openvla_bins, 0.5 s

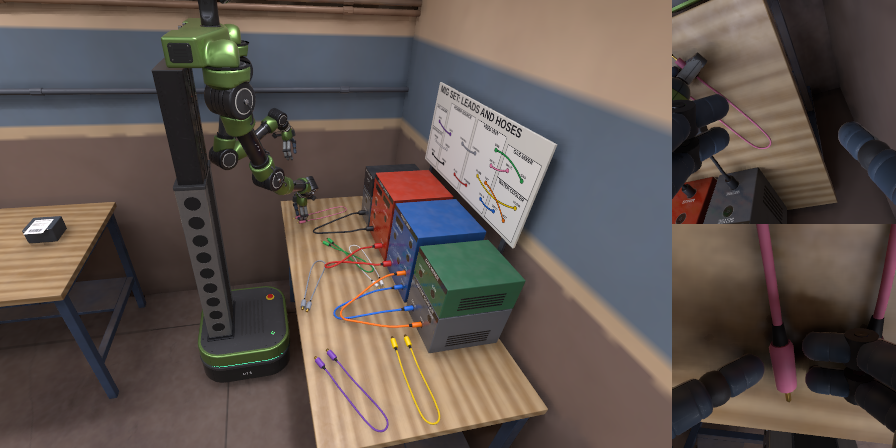R -199 -34 1914, -15 85 50, 50 50 -71, 23, tips 0 -20 130, 12 19 130, -12 20 131. L -238 -379 1934, 16 84 52, 23 -54 81, 70, tips 0 44 144, 12 -43 145, -12 -43 145. Base. Camera 1061, 4 -83 -56

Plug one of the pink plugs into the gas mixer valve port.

128 129 129 128 128 128 46 128 128 128 128 129 128 128 128 128 128 128 128 128 128 128 143 128 128 128 128 128 128 128 128 128 128 128 128
